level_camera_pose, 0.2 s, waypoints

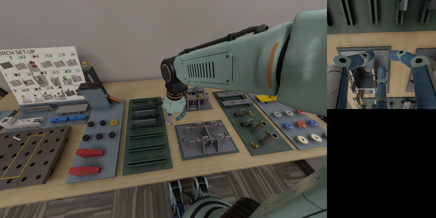R 42 421 293, 1 100 0, 41 -1 91, 29, tips 0 -23 147, 20 12 146, -19 11 146. Base. Camera 536, 0 77 64, 100 0 0
R511605323501600500541499591029t500500500i500500500m500500500 B500500500

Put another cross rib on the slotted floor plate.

R501607325501600500527500596030
